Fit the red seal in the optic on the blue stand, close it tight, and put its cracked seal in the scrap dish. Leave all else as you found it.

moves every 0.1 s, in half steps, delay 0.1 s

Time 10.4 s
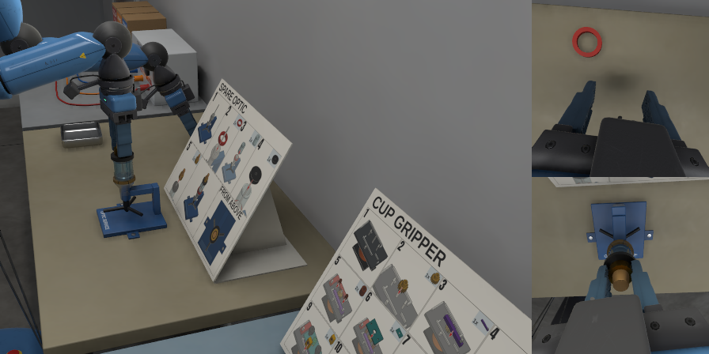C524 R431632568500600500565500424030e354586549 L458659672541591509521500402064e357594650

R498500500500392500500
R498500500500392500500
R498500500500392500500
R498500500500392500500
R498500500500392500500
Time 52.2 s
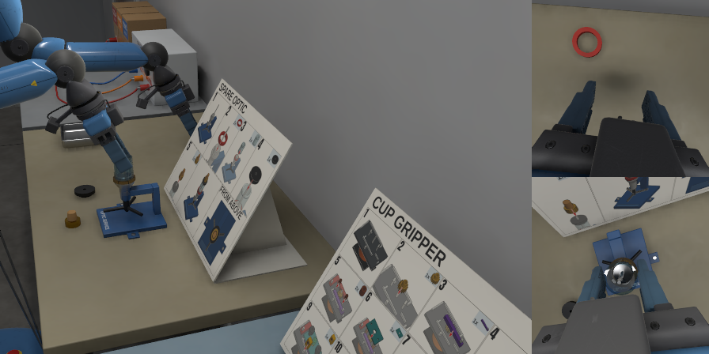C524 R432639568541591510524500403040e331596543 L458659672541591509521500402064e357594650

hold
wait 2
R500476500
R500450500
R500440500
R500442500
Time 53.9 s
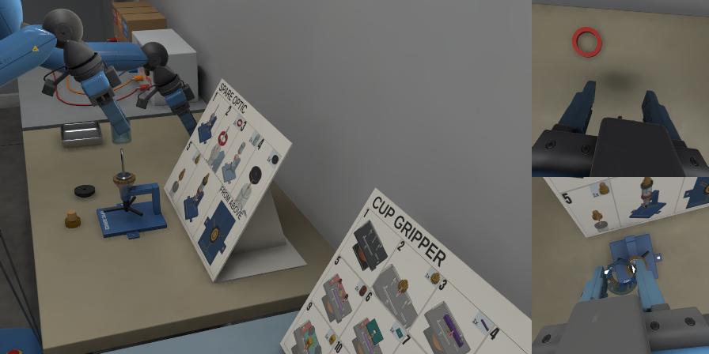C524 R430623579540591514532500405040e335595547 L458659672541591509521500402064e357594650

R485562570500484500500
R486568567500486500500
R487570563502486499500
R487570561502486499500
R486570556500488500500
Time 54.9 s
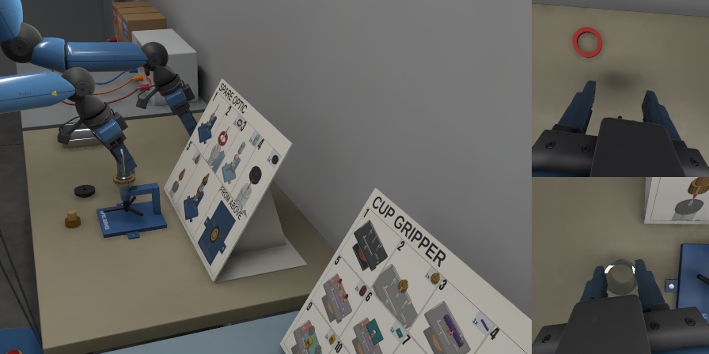C524 R424660609536591522553500415040e336593554 L458660672541591509521500402064e357594650

R500528498500500500523
R499516498
hold
hold
hold
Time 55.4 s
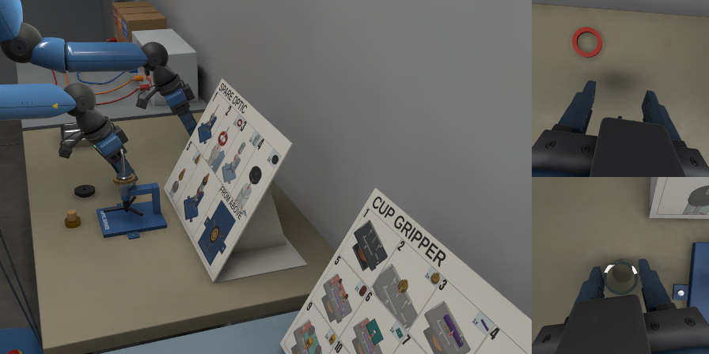C524 R424665609536590523553500415062e337593555 L458659672541591509521500402064e357594650

hold
hold
hold
R500474500
R499446496500502500503
R494430476500504500500
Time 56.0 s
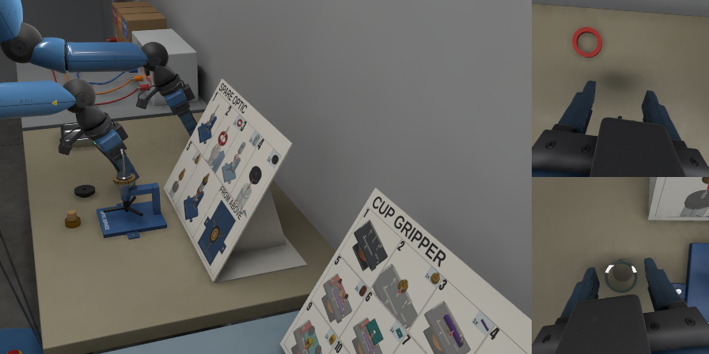C524 R424659608536590522552500415063e336594554 L459660672541591509521500402064e357594650

R487426452500508500500
R479432433500512500500
R478440421500514500500
R482448413500516500500
R489454411500518500500
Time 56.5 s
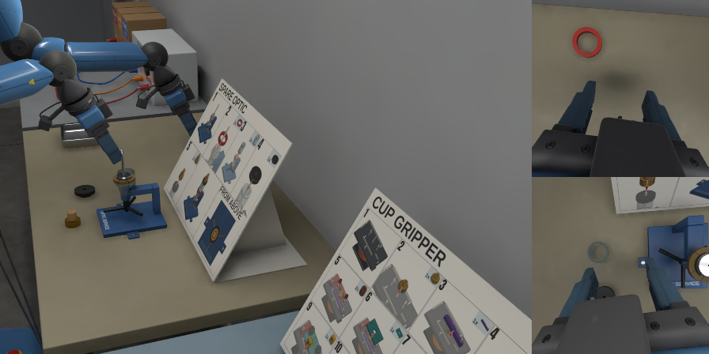C524 R419641590539590519542500409066e325597545 L458659672541591509521500402064e357594650

R502464408498520500500
R518476408498522500500
R537498425500520500500
R550518448500514500500
R553528478498508500500
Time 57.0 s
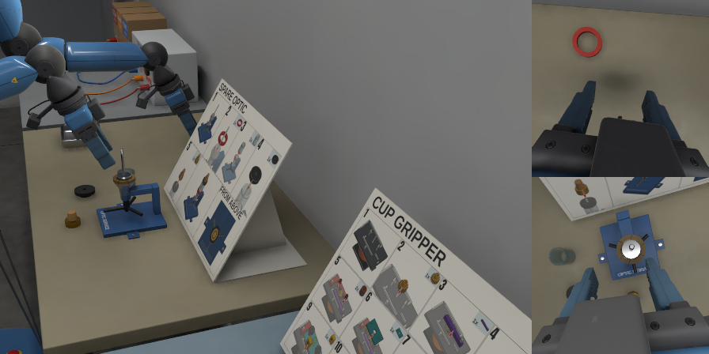C524 R426638568542590512526501403066e325597542 L458659672541591509521500402064e357594650

R545532501498504500500
R529532507
R515528506
R506514501
R500502500
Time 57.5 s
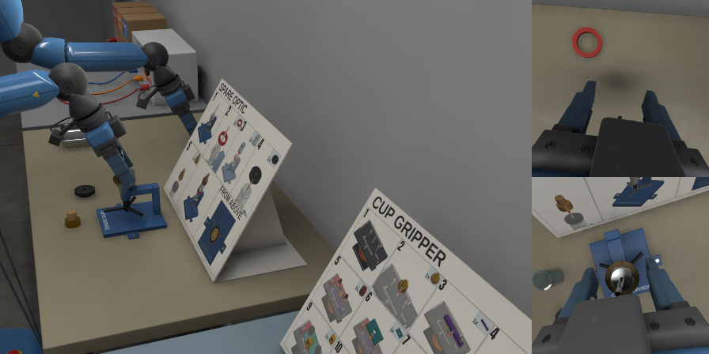C524 R433645569542590510524500403066e331596543 L459660672541591509521500402064e357594650

hold
R500500500500500500471
hold
hold
hold
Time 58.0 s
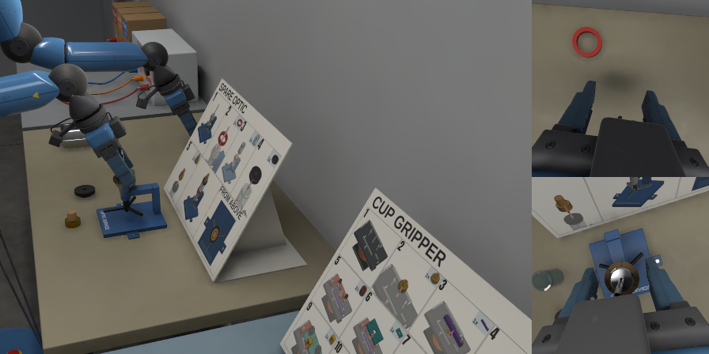C524 R433645569542590510524500403061e331596543 L458660672541591509521500402064e357594650

hold
hold
hold
hold
R500480500500500500490
R500460500
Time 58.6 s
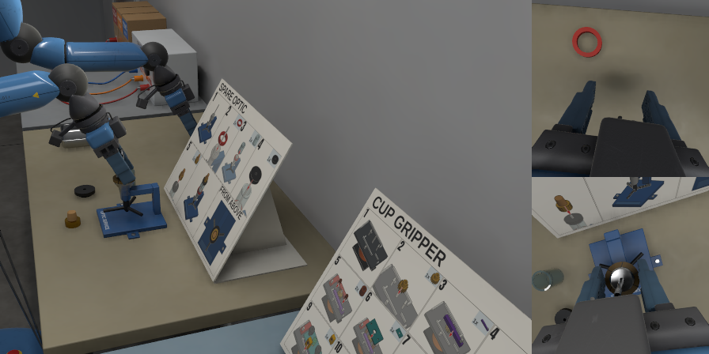C524 R433645569542590510524500403045e331596543 L458659672541591509521500402064e357594650

R498452500
R498452500
R500452500
R502452500
R500456500
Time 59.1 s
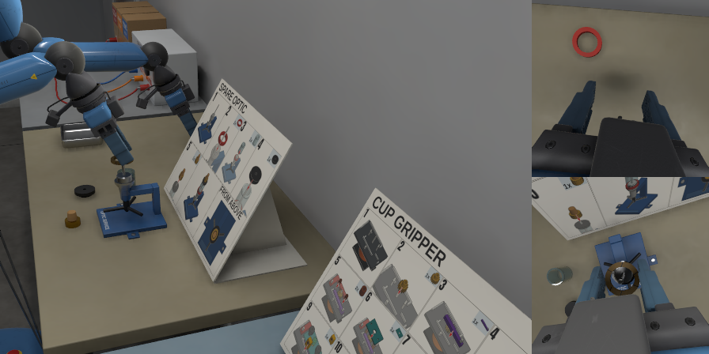C524 R433632569542590510524500403045e333596544 L458659672541591509521500402064e357594650

R500462500
R500478500
R500492500
hold
hold
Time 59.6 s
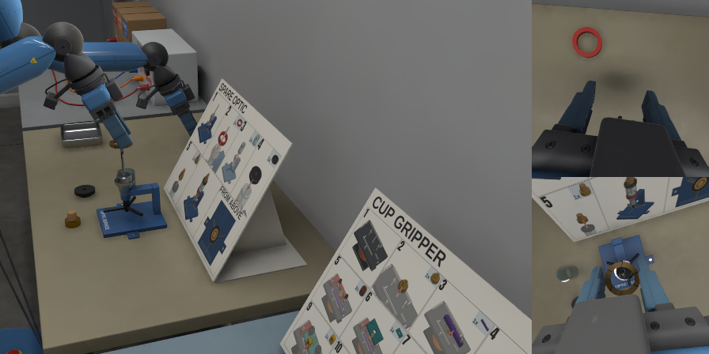C524 R433625569542590510524500403045e334595544 L458659672541591509521500402064e357594650

R495498476500506500500 L511500521501496496500
R490496448500512500500 L523498543501492494500
R487504427500516502500 L530498557501490494500
R485516416500520502500 L534498564502490492500
R484526412500520502500 L530498557502490492500
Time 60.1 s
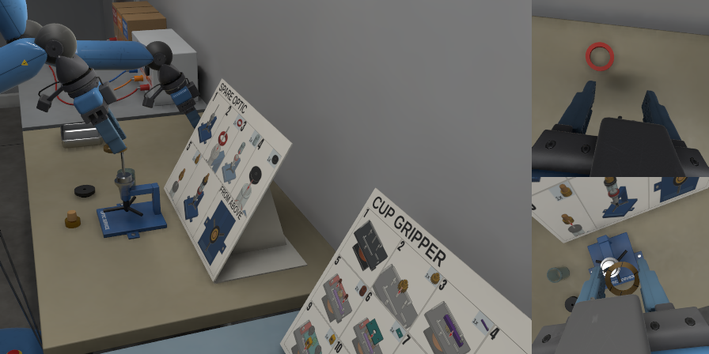C524 R431626556542590506515500401045e330597541 L464659682545589512527500404064e363592654

R484530414500520502500 L523498543501492494500
R483534416500520500500 L511498523503496497500
R483536418498520500500
R485538418498520500500
R486538422500520500500
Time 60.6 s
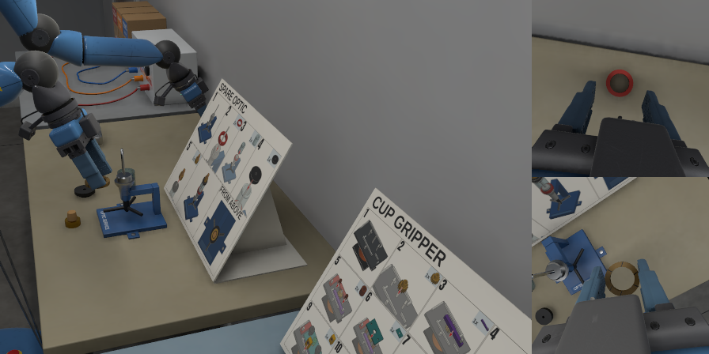C524 R426635533542591498495500400045e323598537 L468659690547587516531500405064e366590656

R489532436500516500500
R491524453498512500500
R494512476
R497502495500502500500
hold
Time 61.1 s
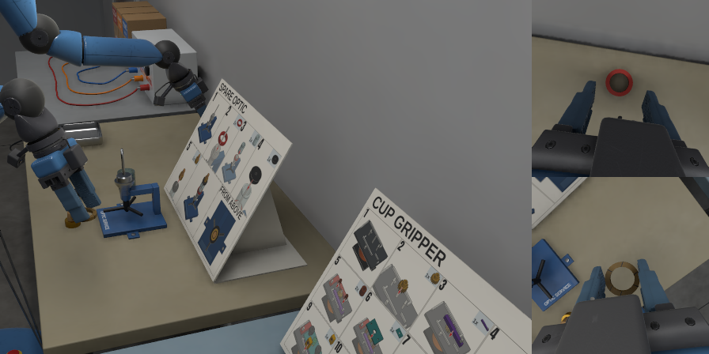C524 R424642519542591494484500401045e321598536 L468659689547587516531500405064e366590656

hold
hold
hold
L514514503
L525530508
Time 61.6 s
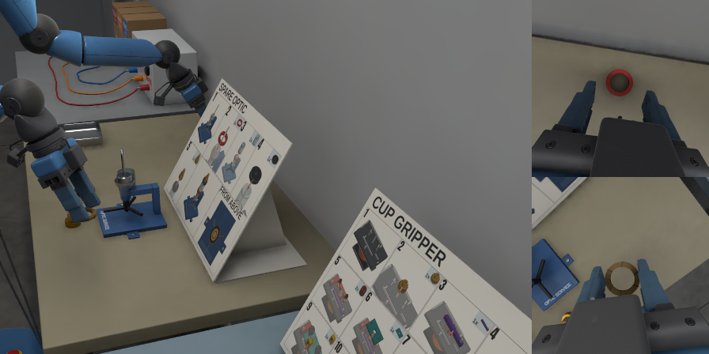C524 R424642520542591494484500401045e321598536 L469661690547587516531500405064e368589657

L526536510
R502500500 L522536510
L515530506
L508524502
L502514500
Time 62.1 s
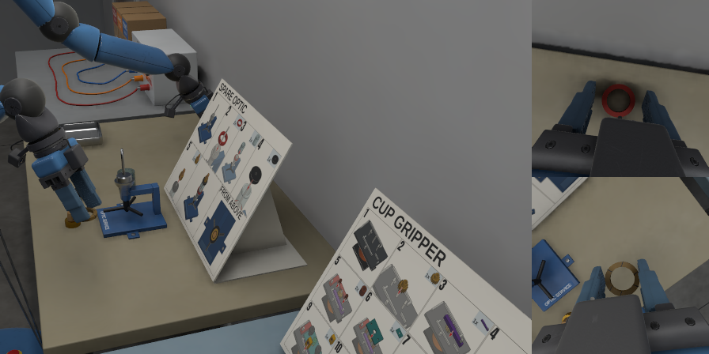C524 R424642520542591494484500401045e321598536 L475670692547587516531500405064e379582660

hold
hold
hold
L500500500498500500497
hold
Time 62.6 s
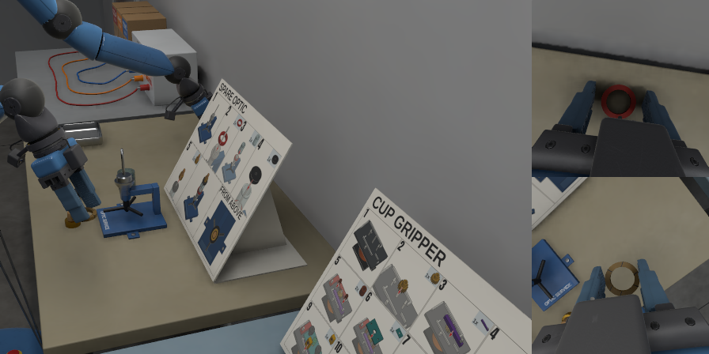C524 R424642520542591494484500401045e321598536 L475670692547587515531500405064e380582661

L500498500500500500500
hold
hold
L500500500500500500497
hold
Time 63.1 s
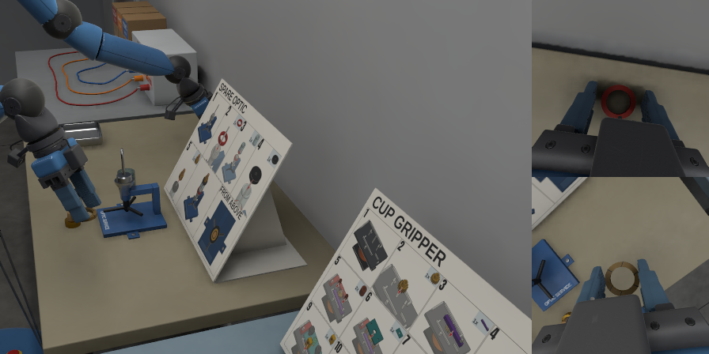C524 R424642520542591494484500401045e321598536 L475670692547587515531500405058e380582661

L500500500500500500497
hold
L500500500500500500497
hold
L500498500500500500497
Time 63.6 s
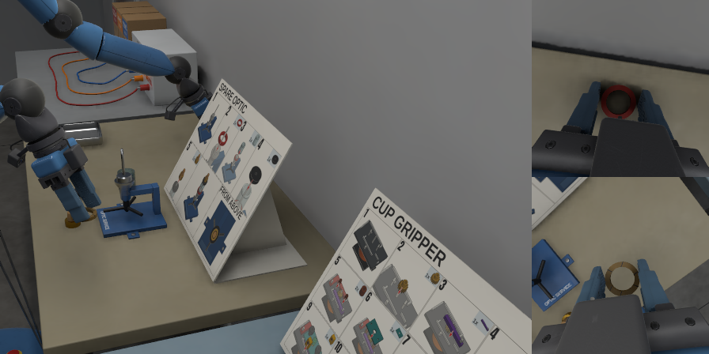C524 R424642520542591494484500401045e321598536 L475670692547587515531500405052e380582661

hold
L498498500500500500497
hold
L500500500500500500497
hold
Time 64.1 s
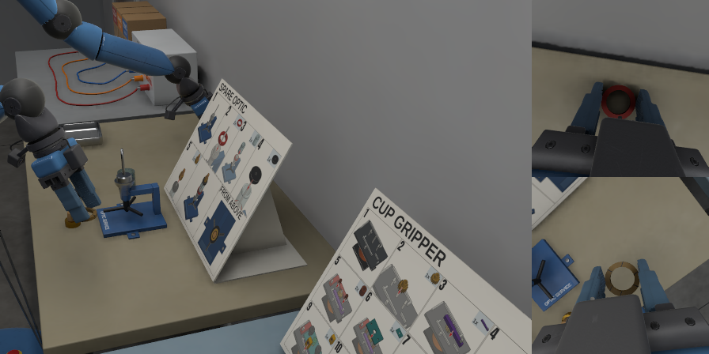C524 R424642520542591494484500401045e321598536 L475670692547587515531500405044e380582661

L500500500500500500497
hold
L500500500500500500497
hold
L500500500500500500497
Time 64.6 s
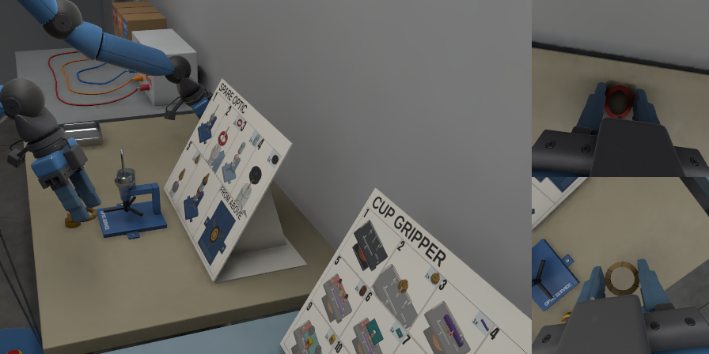C524 R424642520542591494484500401045e321598536 L475670692547587515531500405038e380582661

hold
L500500500500500500497
hold
L500500500500500500497
hold
hold
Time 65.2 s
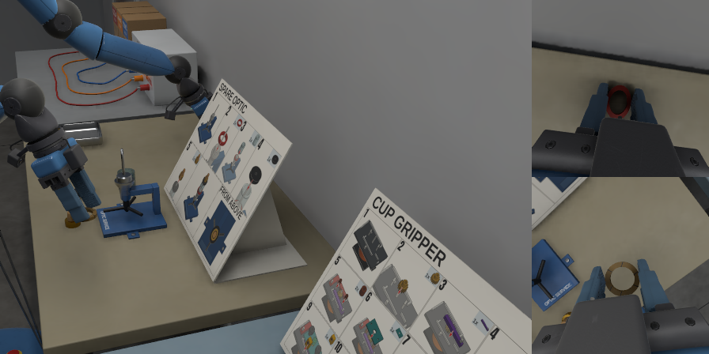C524 R424642520542591494484500401045e321598536 L475670692547587515531500405033e380582661

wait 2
L500480500
L500460500
L498454500
L500458500
L500476500
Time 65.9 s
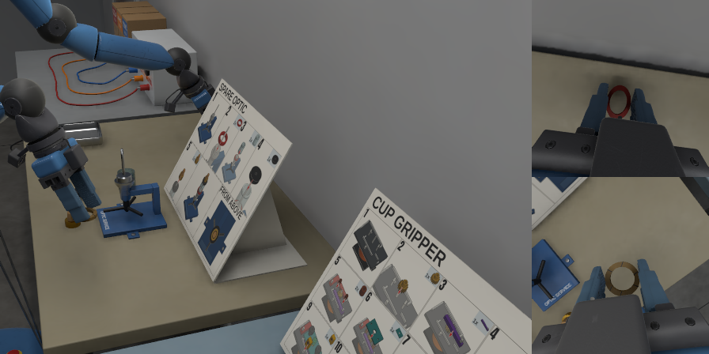C524 R424642520542591494484500401045e321598536 L475662692547587515531500405033e375585659

hold
hold
hold
L492490475500506502500
L482478448500512502500
